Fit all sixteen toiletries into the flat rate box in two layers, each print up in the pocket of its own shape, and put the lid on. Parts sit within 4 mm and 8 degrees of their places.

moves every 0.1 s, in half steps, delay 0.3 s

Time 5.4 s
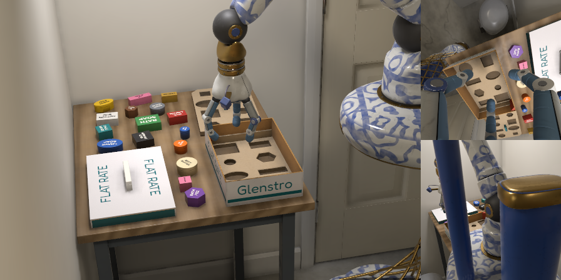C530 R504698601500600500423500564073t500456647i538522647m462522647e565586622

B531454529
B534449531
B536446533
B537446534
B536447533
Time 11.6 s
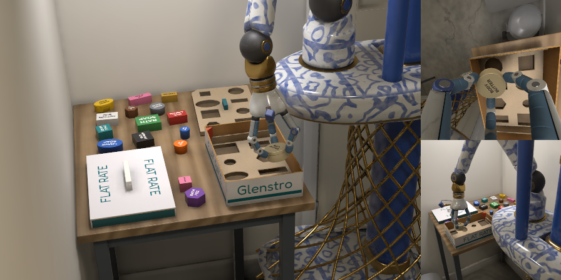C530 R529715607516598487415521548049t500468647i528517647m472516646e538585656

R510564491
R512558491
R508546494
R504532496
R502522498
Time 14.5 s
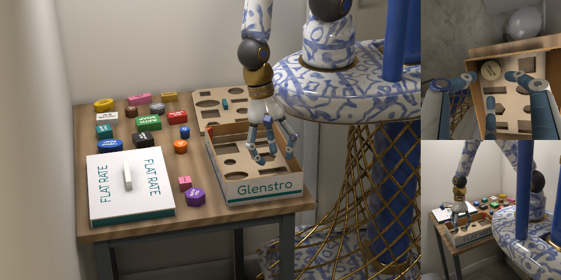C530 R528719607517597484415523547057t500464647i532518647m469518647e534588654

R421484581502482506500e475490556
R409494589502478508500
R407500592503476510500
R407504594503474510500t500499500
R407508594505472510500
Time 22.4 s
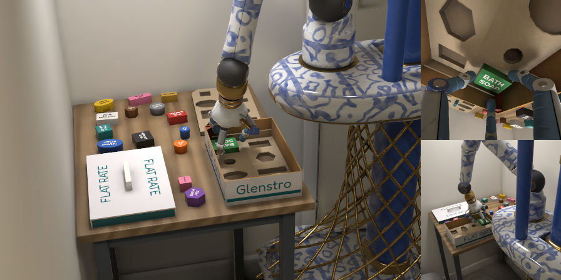C530 R501729647493593536402499483068t500461646i537522646m463522646e531596645

hold
R500500500
hold
R488496505t500498500
R465492514498502500500
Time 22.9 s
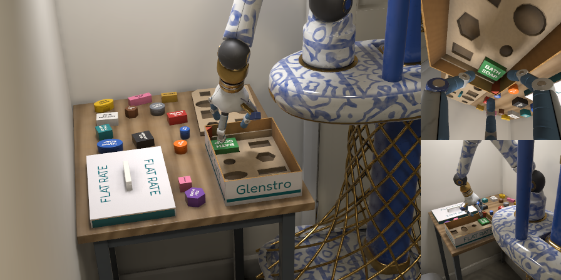C530 R501718643493593536402499483066t500460646i536521646m464521646e536590650

R436494528494504500500
R410498539490506501500
R395504546488508501500
R389508549486510501500
R389512551484512501500
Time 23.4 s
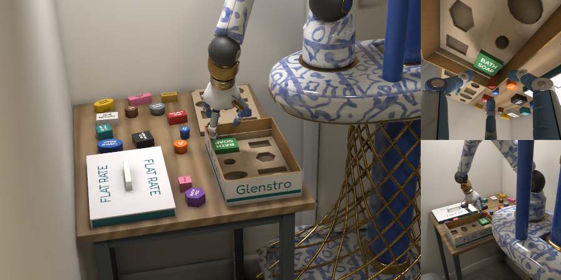C530 R494717646493594534401499484067t500458646i536521646m464521646e533590652

R387514551484512501500
R387514551482512501500
R389516549482512501500
R389518551482514501500
R389520551484514501500
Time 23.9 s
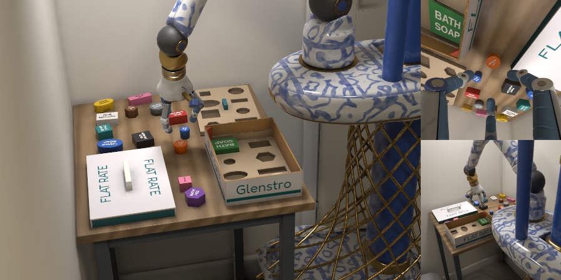C530 R465720658497597522400498495067t500458646i536521646m464521646e516597665

R389520549484512501500
R393520546486510501500
R406520542488508501500
R422518535492506500500
R439514524494504502500
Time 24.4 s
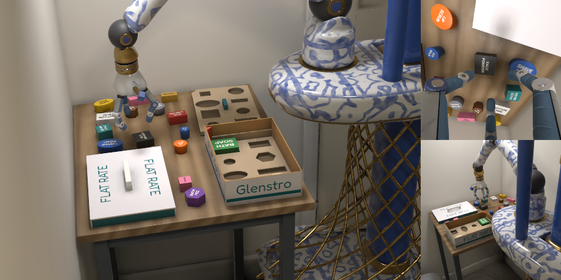C530 R435724672500600508400499507067t500458646i536521646m464521646e499613680

R459510514496502502500
R477506509498502502500
R490504503
hold
hold
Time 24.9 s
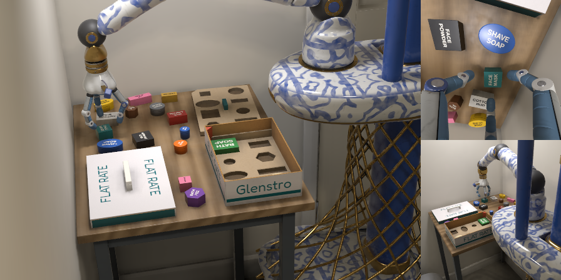C530 R415729680501600500401501512067t500458646i536521646m464521646e489636688

hold
R502522500t500505500i496498500m504498500
R502540502500502500500
R502536502
R502520500t500504500i496498500m504498500
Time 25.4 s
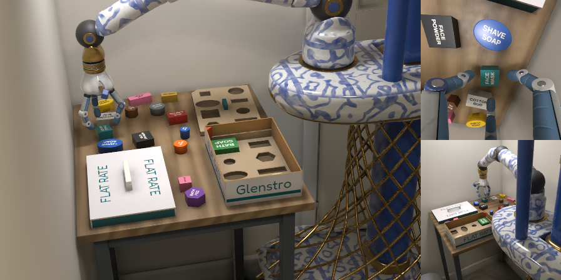C530 R414729680500600500401500513067t500458646i536521646m464521646e489636688

R502510500t500504500i496498500m504498500
R500502500t500504500m503498500
Rt500504500i496498500m503498500
Rt500504500i497498500m503498500
Rt500504500i497498500m503498500
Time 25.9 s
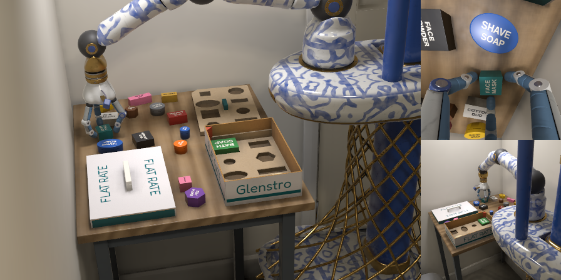C530 R415736680500600500401500514054t500465646i530518646m470518646e488640687

Rt500504500i497498500m503498500
Rt500499500i501500500m503498500
Rm503498500
Rm503498501
R500496500m503498500
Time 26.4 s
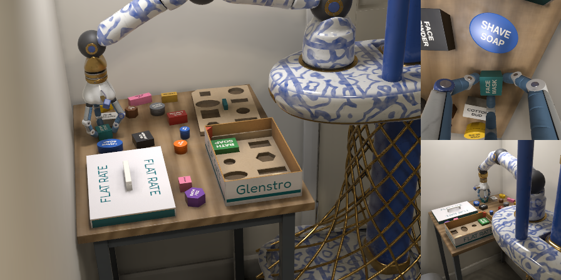C530 R415736680500600500401500514044t500470647i527516647m474515646e488640687

R504474498m504498500
R512450491m505497500
R538438470498502502500
R565440448498504502500m504498500e537390490
R586448433498504502500m505497500
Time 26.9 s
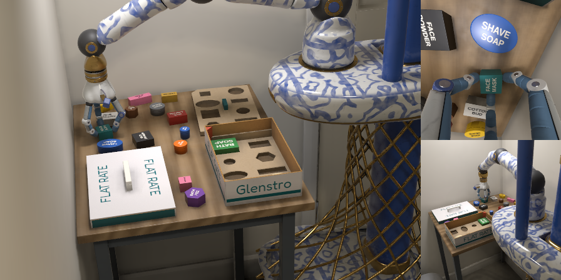C530 R415734680500600500401500514043t500468647i528516646m478512647e489638687

R596460424496506502500
R601470420494506502500m504497500
R603476418494506502500m505497500
R605480418494508502500m505497500
R605484418494508502500m505497500
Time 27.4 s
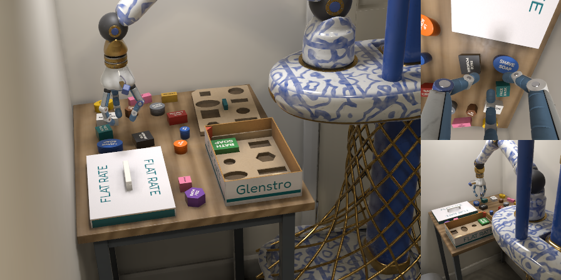C530 R435719664496600498402496518038t500468647i528516646m485508647e503606681

R603488418494508502500m505497500
R603490418494508502500m505497499
R603492420496508504500m505497499
R603494420496506504500t500504499i496498499m504498497
R605496418494506502500t500502500i498499500m501499500
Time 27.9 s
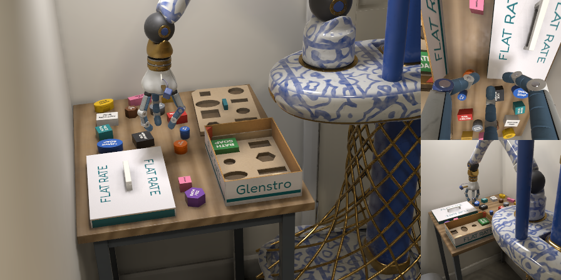C530 R463715642491599493404493525033t500468646i528516646m492504647e519592671

R603498420494506502500t500504501i496498501m501500501
R602500422494506502500t500504501
R598502424496506502500t500505500i496498500
R584502433496504502500t500506500i495497500
R569504446t500506500i495497500
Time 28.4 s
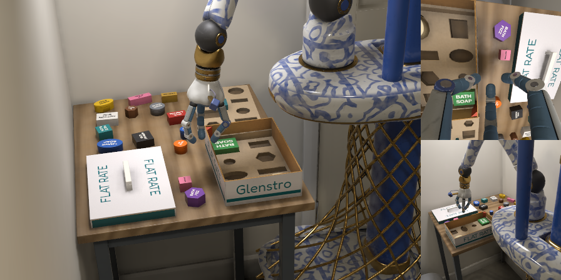C530 R491714620486598489406490532025t500472647i525515647m496502647e536586657

R550504461498502500500t500506500i495497500
R533504474t500506500i495497500
R515502487t500506500i495497500
R504502498t500506500i495497500
Rt500506500i495497500
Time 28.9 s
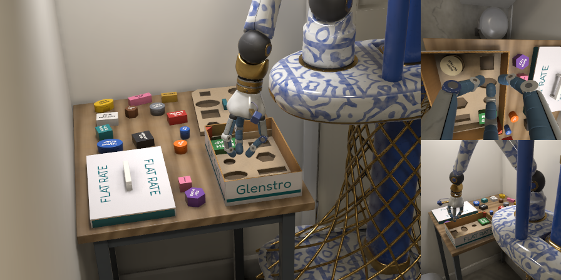C530 R509715605484598487407489535015t500480647i519511647m496502647e547585649

Rt500506500i495497500
Rt500506500i495497500
R496500502t500499500i498499500m493504500
R477500517t500492499i505503499m488506499
R450502539502498500500t500487499i510506499m484508499
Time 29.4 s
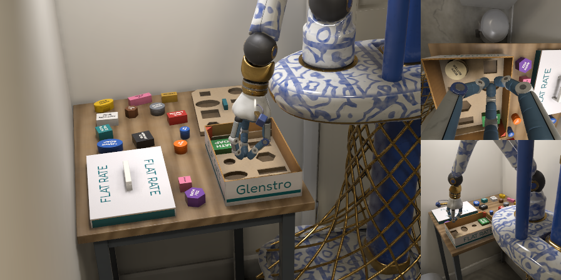C530 R511715604484598487407490535004t500489647i512507647m496503647e548586647

R423506561502496498500t500483499i514508499m483509500
R404510574504496496500t500482500i516509500m483509501
R395512582504494496500t500482500i517510500m483509500
R393512584506492496500t500487500m487507500
R393514584506492496500m492505500
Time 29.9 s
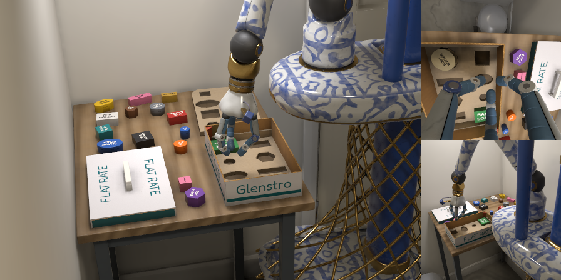C530 R498716613485598488406490533033t500475646i521512646m479512646e536587654

R393514582506492496500t500497500
R393514582506492496500i502501500e433538556
R395514582506492496500e437542554
R395514582506492496500e441548550
R395516582506492496500
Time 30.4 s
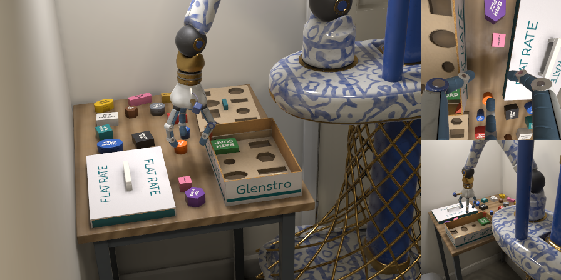C530 R472720634491599492404493527066t500459647i535520646m464520647e519593666

R393516582506494496500
R393516582506494498500
R397516580504494498500
R400516578504494498500
R412516569504494500500
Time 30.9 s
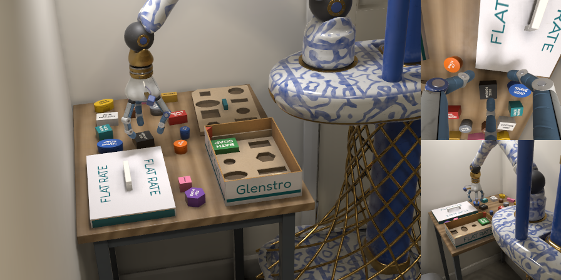C530 R444724657497600496402498519067t500459647i536521646m464521647e503607680

R427516556502496500500
R448512539
R465508524
R483502511502500502500
hold
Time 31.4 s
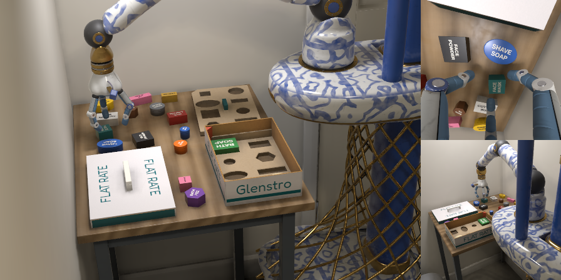C530 R419728676501600499401501514067t500459647i536521646m464521647e491630688

hold
hold
R500522500t500505500i496498500m504497500
R502542500
R502538500t500505500i496498500m504497500
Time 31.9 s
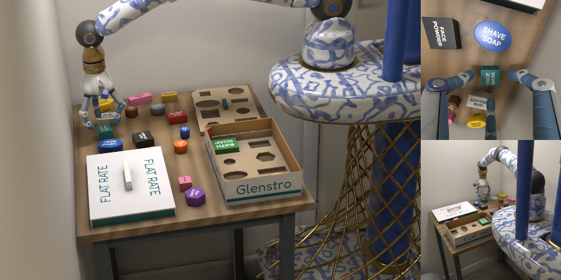C530 R415729680500600500401500514067t500459647i536521646m464521647e489636689

R500520500t500505500i496498500m505498500
R500508500t500505500i496498500m505498500
Rt500505500i496498500m505498500
Rt500505500i496498500m505497500
Rt500505500i496498500m504497500
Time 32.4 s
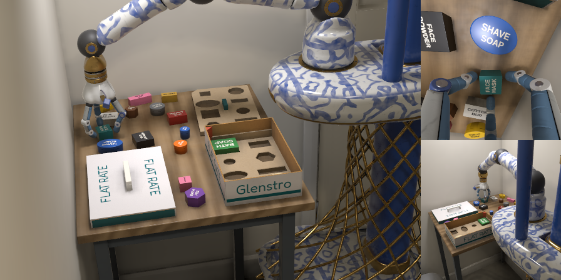C530 R415736680500600500401500514054t500466647i531518646m469518647e488641688

R500500500500498500500t500505500i496498500m504497500
Rt500499500i501500500m505497500
Rt500499500
Rt500503499i498497499m502499499
Rt500508498i493495498m505497497
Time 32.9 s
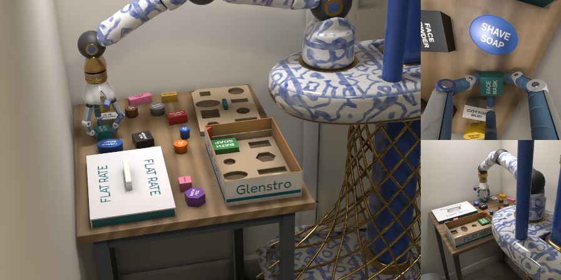C530 R415736680500600500401500513043t500471647i527517647m476514647e488640688

R502494500t500510497i490494497m507496496
R504472498t500508497m507496497
R512450491500502502500
R536438472498504502500t500507498
R565438448496504502500
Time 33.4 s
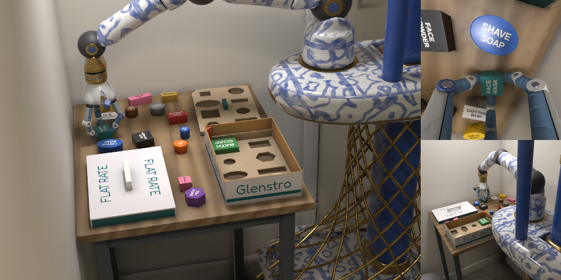C530 R415736680500600500401500513040t500472647i527517646m479512646e488640688

R586448433496504502500
R598460424496506502500
R602470420496506502500
R603476420496506502500
R603480420494508502500
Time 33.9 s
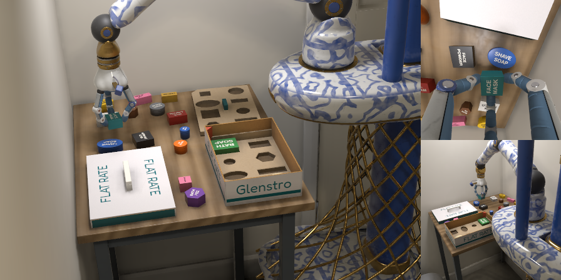C530 R430721668496600498401497516039t500473647i527517646m479512646e500611684

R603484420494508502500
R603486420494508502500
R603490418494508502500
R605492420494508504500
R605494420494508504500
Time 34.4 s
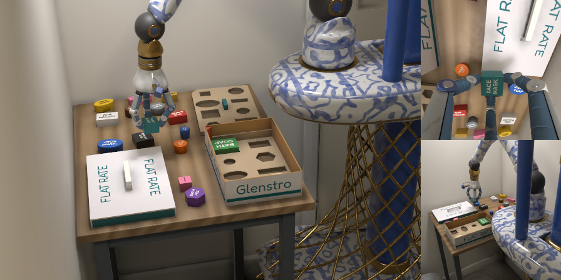C530 R457716646492599494403493523039t500473647i527517646m479512646e516594673

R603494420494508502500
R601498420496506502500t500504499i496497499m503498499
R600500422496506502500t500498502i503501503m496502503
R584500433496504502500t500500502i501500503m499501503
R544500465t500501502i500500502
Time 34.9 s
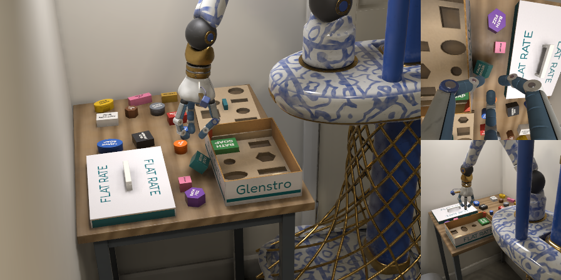C530 R483714626487599490405491531025t500479645i519512644m484509643e529587663

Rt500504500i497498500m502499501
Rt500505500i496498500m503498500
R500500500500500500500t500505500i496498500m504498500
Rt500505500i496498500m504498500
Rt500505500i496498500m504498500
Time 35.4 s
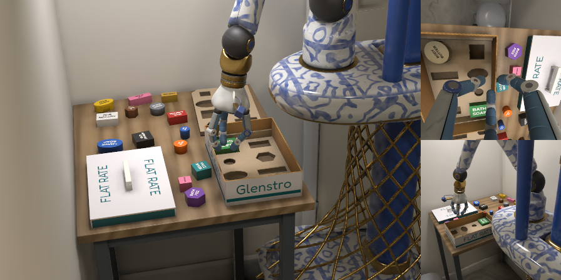C530 R499714613485598488406490534024t500481647i519511646m484510646e540585654

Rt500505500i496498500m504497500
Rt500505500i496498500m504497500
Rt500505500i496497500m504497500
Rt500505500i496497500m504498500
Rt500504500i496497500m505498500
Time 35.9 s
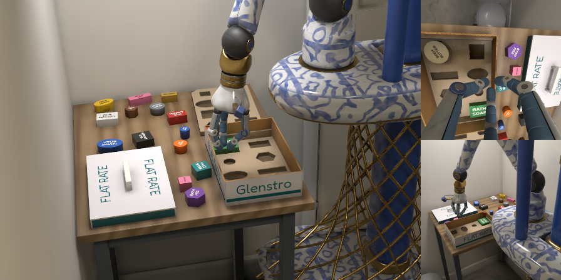C530 R499714613485598488406490534009t500490647i513508647m490506647e540585654

R494498504502492500500t500492500i502501500m495503500
R481496511506478498500t500487500i508505500m490505499
R471496518510462495500t500483499i513508500m485508499
R465496520512448493500t500482500i516509500m484509500
R463500520512438491500t500483500i515509500m484509500
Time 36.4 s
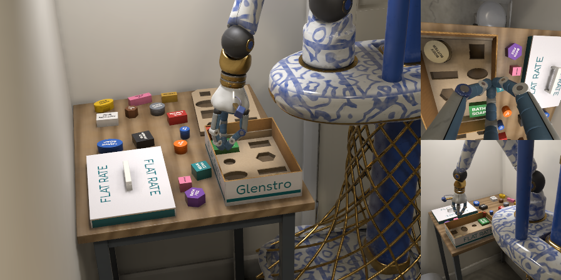C530 R498714613485598489405489529005t500490647i510506647m491506647e538586656

R465504518511436489500
R469508516511436487500
R473512514509436487500
R473518514505436488500
R477522513503436486500
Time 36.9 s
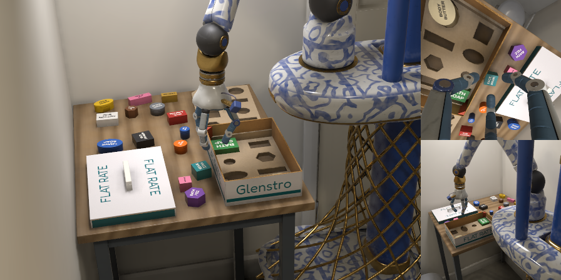C530 R490714618496600494402495483050t500466647i529517647m471517647e527589661

R479524511501436484500
R481528509501436484500
R484532507499436484500
R488536507497436482500
R488538507495442484500
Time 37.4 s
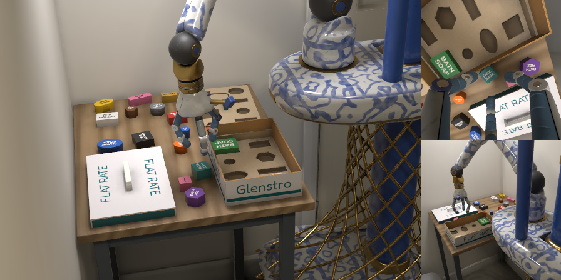C530 R483719622513599502434510425055t500465647i531518647m469518646e511602666

R490538505495454486500
R496530500497468490500
hold
R500502500498496500500
hold
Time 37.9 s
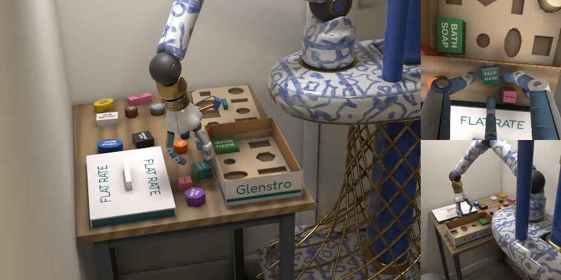C530 R481728624524597508479514403055t500465647i531518647m469518646e502613668

hold
R506518502502498500500
R512534503502496500500
R510534501500496500500
R508526502
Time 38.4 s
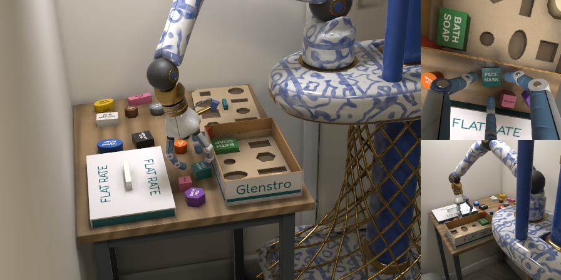C530 R480730624525596509486513402055t500465647i531518647m469518646e500616667

R506514502
hold
Ri502499500
hold
Rt500504500i499498500m502499500
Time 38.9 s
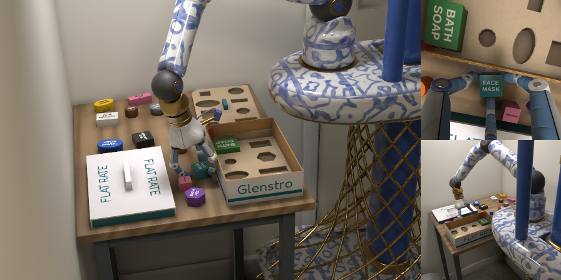C530 R483737624525596510488513402055t500465647i530518647m469518646e499619666

Rt500506500i496497500m504498500
Rt500506500
Rt500506500i496497500m504498500
Rt500501499i501500500m504498500
Rm504498500
Rm504498500
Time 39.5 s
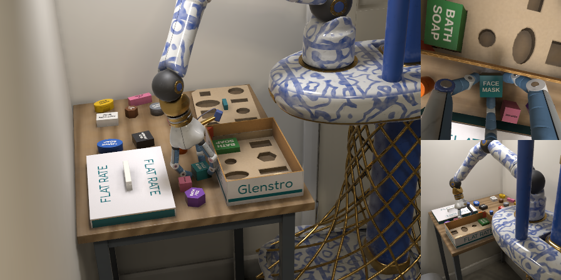C530 R483737624525596510488513402047t500470647i527516647m472516646e499619666

Ri500499500m504498500
Rm504497500
Rt500499500i499500500m504497500
Rt500502500i496498499m503498499
Rt500506498i491495497m506497497
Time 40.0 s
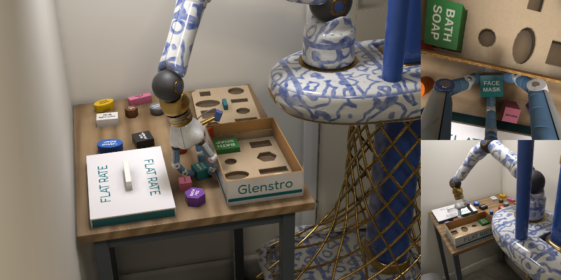C530 R483737624525596510488513402044t500470646i529516647m477514647e499619666

Rt500507498i491495497m506496497
Rt500507498i491495497m507496497
hold
hold
hold
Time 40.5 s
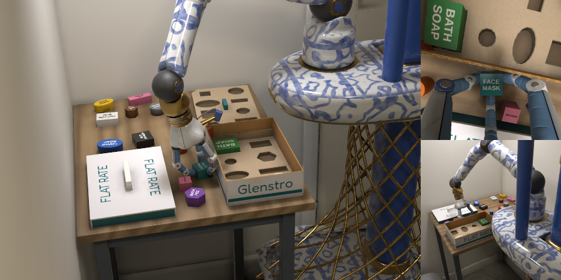C530 R483737624525596510488513402039t500471646i526516646m480511646e499619666

Ri493494497
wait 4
R498498500
R490492499
R484486497
R478486495
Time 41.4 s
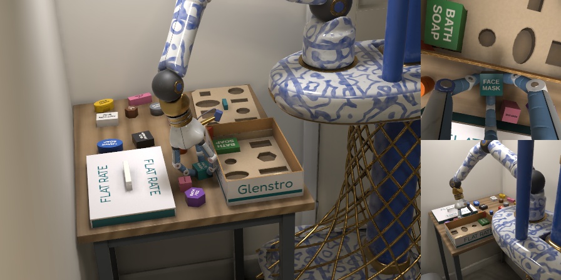C530 R483737624525596510488513402038t500471646i526516646m480511646e499619666

R474488496
R482494499
hold
hold
hold
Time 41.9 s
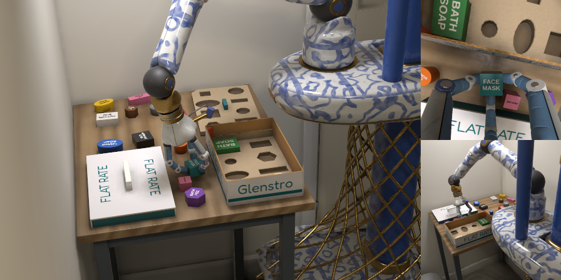C530 R477734623525596510488513402038t500471646i526516646m480511646e499620666

R504476498500514504500
R508454496501530510500
R514442495501544512500
R518440493499552512500
R519444491497556512500
R523450491497558512500
